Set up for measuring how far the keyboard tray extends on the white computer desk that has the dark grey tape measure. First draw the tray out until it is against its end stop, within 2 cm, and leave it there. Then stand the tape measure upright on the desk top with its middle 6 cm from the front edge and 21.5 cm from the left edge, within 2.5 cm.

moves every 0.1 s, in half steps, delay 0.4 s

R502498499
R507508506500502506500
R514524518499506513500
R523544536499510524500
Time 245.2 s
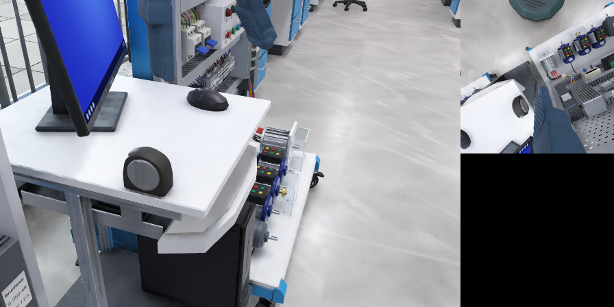C532 R487538343501600500411500455090e551450278

R529562551497514536500
R534574560497516542500
R536578565498516544500
R538576563499518541500
R536568559498518539500
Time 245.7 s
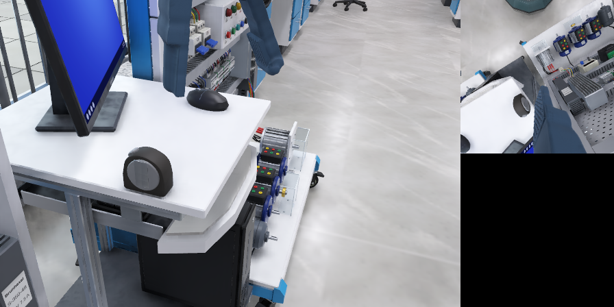C532 R490547350484599498409485461090e555450281

R532564554499516537500
R529562553499514535500
R531562552499514535500
R532564554499516537500
R533568556500516539500
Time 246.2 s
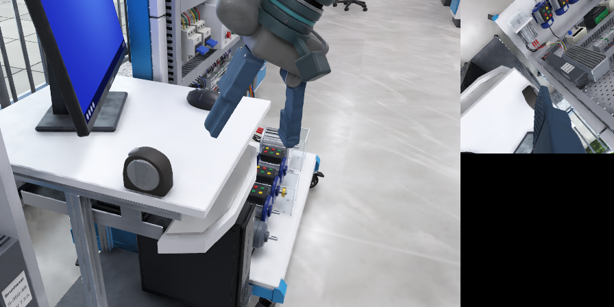C532 R499567366449586501416451475090e562455295

R534570560498516539500
R534568560498516539500
R533566556498516537500
R531562552499516537500
R531560550499516535500
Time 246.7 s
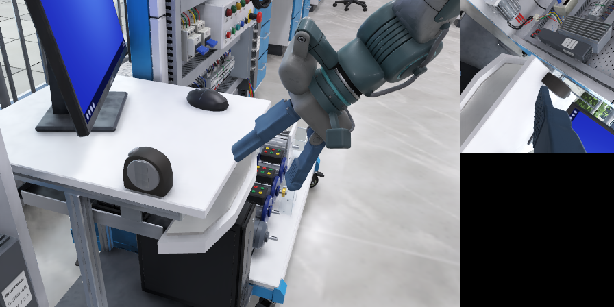C532 R507583379426567507433428486090e567465312

R530558548499514535500
R530556548498514533500
R529556547498514533500
R525554546500514532500
R501550547498512529500
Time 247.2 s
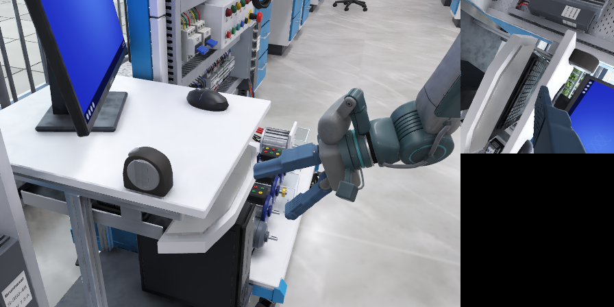C532 R516602396409537518462408496090e578496337

R469542547497512525500
R440530539499510520500
R426518529501506513500
R427508522501504508500
R438506516500504506500
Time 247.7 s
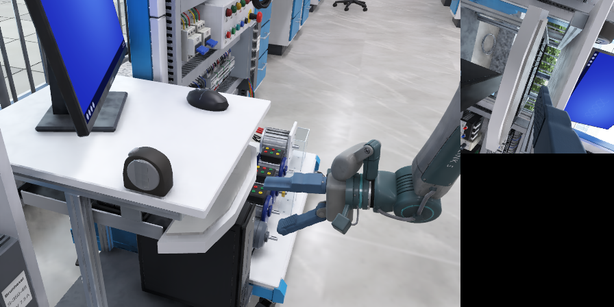C532 R518616410405512528488401501090e581525347

R453504512500504504500
R469500508
R484498502
hold
hold
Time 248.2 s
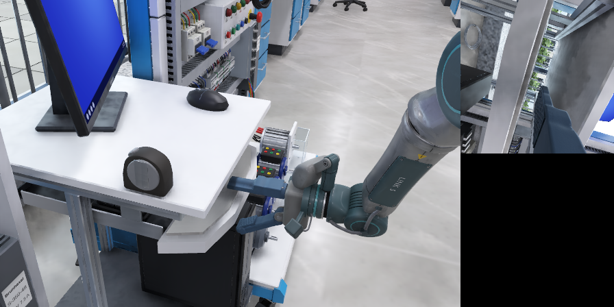C532 R502620416405503532497400501090e570537347

hold
hold
R497496497
R498494494
R499494496
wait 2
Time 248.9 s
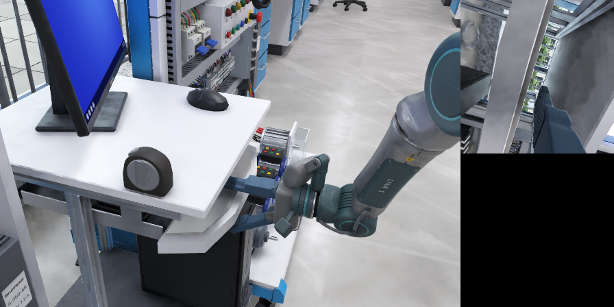C532 R500620417405503532497400501090e569537347

R499498496500500500460
R499508496500500500460
R499524498500500500460
R499532498500500500460
R499524498500500500460
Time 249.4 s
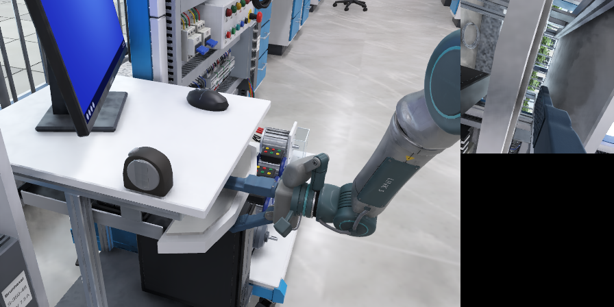C532 R500620417405503532497400501090e569537347

R501512497500500500460
R501504497500500500466
R509504494
R522504491499502496500
R543502483
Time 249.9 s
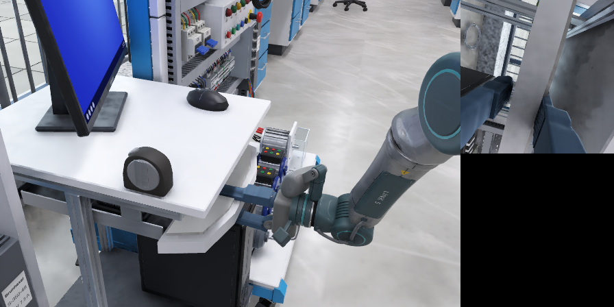C532 R500626417405503532497400501026e569543347

R562502478498502494500
R579502471
R592500466498500494500
R597498464499500496500
R597498464499500498500
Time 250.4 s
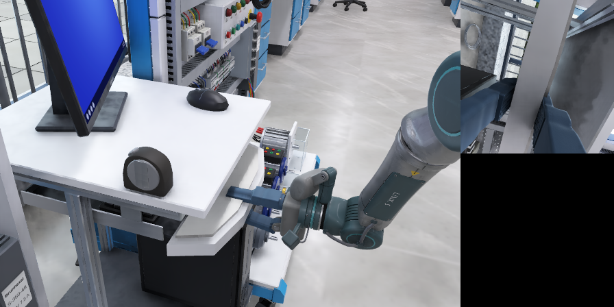C532 R508626414405502532498400501026e574541348

R588496467
R578496469
R567496474500500500500
R558494477
R546494480
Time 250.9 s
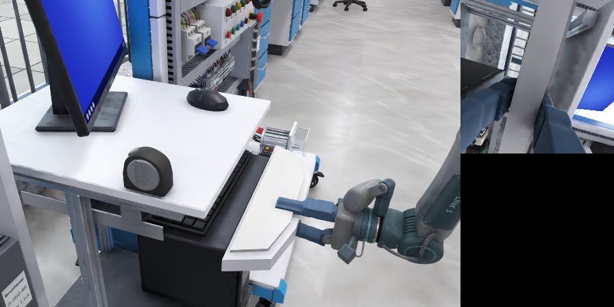C532 R530626407405502532498400501026e587538348

R535494484
R525494486
R515494490501498502500
R508494493
hold
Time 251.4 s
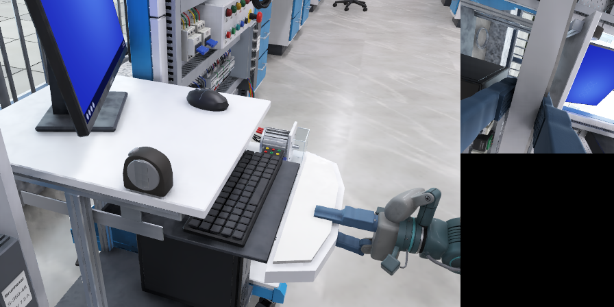C532 R546626401405502532498400501026e602536346

hold
R508492493501498497540
R510486492501498497540
R525480482503496497540
R545472472504496494540
R559466464505496491525
R562458454511492489500
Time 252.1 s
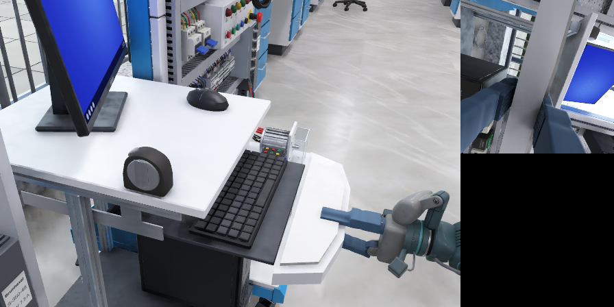C532 R547626401405501532499400500025e603536346

R541444452522486480500
R508436456529480471500
R485432463534478467500
R476434466536478466500
R464436469536478466500
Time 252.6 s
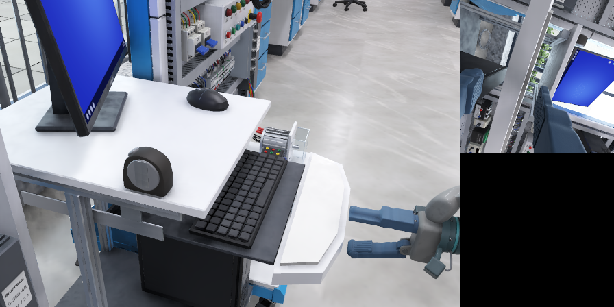C532 R561617391404505528493401493070e614522341

R450440470534476467500
R424450472534476467500
R401458477535478469500
R388464477533480470500
R386464478533480470500
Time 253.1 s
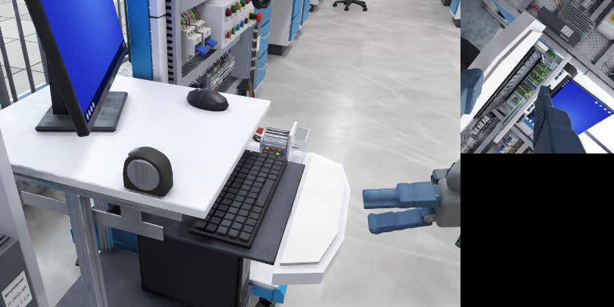C532 R555600382405528515468414460069e605494333

R391464479533480470500
R393466480532482472500
R396468483530482473500
R400468481528482474500
R403468482528484474500
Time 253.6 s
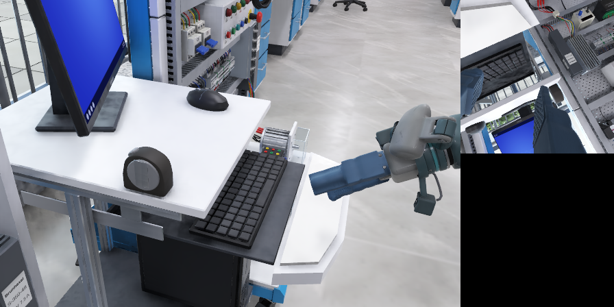C532 R529591376414551510458443430069e581473322

R405468484528484474500
R414470484525486477500
R426474486522488480500
R442480489518490484500
R454482492515492488500
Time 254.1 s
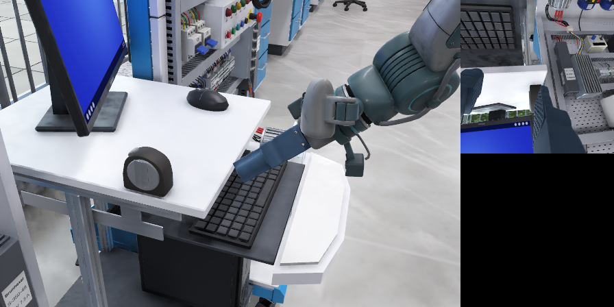C532 R504584373426567512460472413069e566464310

R465486494512494491500
R476490494509496494500
R490494495
hold
hold
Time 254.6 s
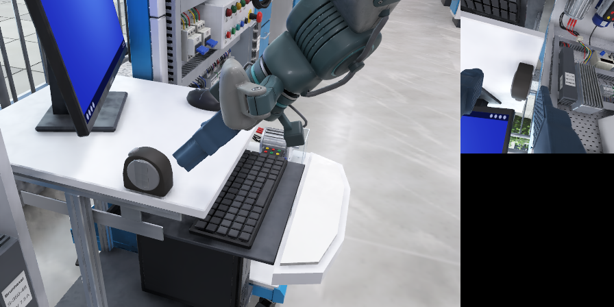C532 R485578370438576519468498405069e554459300

hold
hold
R502498499
R504500500
hold
hold
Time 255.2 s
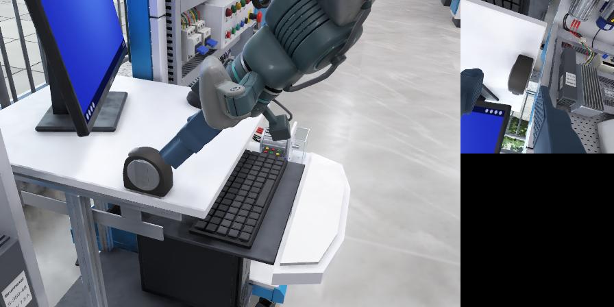C532 R482577369439577520469500405069e554459299

hold
R490508502
R478522509
R464540517
R456548519
R455548518500500500500
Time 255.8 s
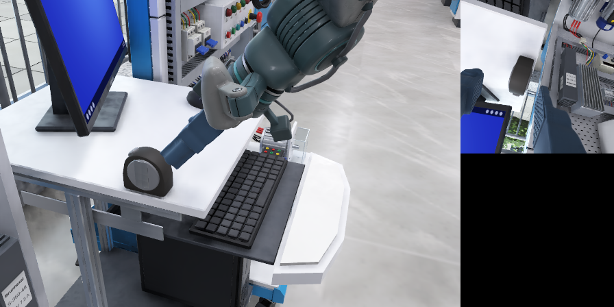C532 R482578370439577520469500405069e553460300

R461542515
R469532514
R477524511
R485516506
R493508503
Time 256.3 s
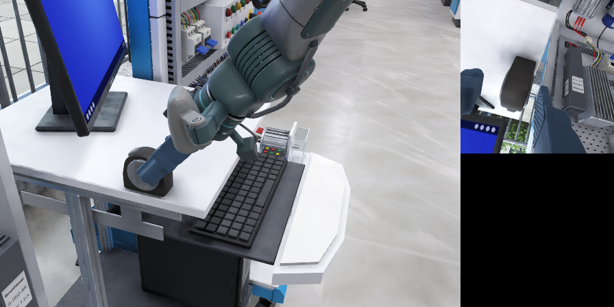C532 R471591375440577520469500405069e544470308

R498502501
R500498500
hold
hold
R506498509500500500460
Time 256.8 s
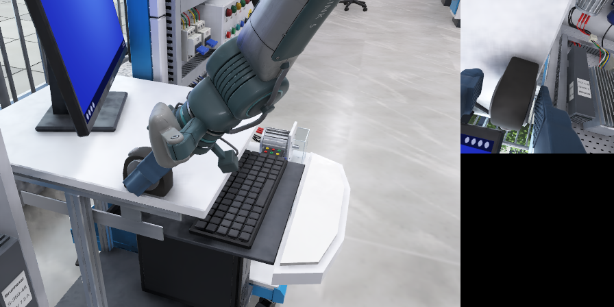C532 R467595377439577520469500405069e541474311

R508498516500500500460
R508498516500500500460
R506498509500500500460
R501498504500500500462
R501494502
R503484503
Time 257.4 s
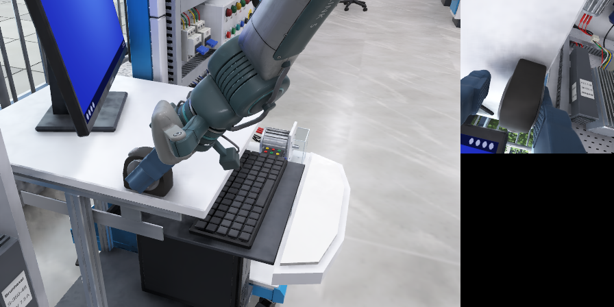C532 R468595379439577520469500405051e541475312

R507470508
R515460522
R525458537
R538472558
R546486572
